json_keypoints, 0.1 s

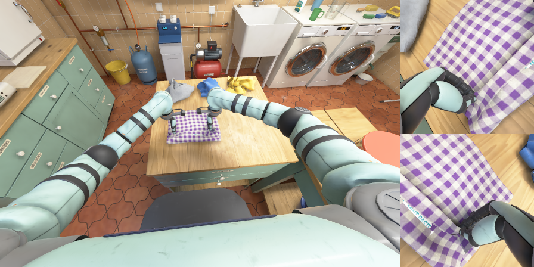R 482 -106 839, -57 0 -82, 82 0 -57, 0, tips 15 41 101, 19 46 106, 7 44 105. L 479 88 841, -57 0 -82, -82 0 57, 0, tips 16 -40 101, 18 -48 106, 6 -41 103. Base. Head -6 54. Camera 97 -8 1425, 53 -6 -85, -10 -100 1
{"right": {"points": [550.8, -105.9, 937.2, 473.9, -105.9, 844.6, 490.3, -106.0, 833.1], "thumb": [14.9, 41.3, 101.3], "index": [19.3, 46.3, 106.0], "middle": [6.6, 44.4, 105.0]}, "left": {"points": [547.3, 88.0, 939.9, 470.7, 87.7, 847.1, 487.1, 87.8, 835.7], "thumb": [16.3, -40.4, 101.3], "index": [17.7, -48.1, 105.7], "middle": [6.0, -40.7, 103.1]}, "base": [0.0, 0.0, 0.000], "head": [-0.100, 0.949]}

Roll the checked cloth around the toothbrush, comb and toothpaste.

{"right": {"points": [553.7, -105.3, 936.9, 476.7, -105.1, 844.2, 493.1, -105.2, 832.8], "thumb": [13.3, 34.8, 102.3], "index": [17.2, 45.4, 103.5], "middle": [3.5, 46.9, 104.0]}, "left": {"points": [550.3, 88.6, 938.5, 473.6, 88.3, 845.7, 490.0, 88.3, 834.3], "thumb": [13.7, -34.4, 102.3], "index": [17.1, -46.7, 103.7], "middle": [3.8, -47.7, 104.0]}}
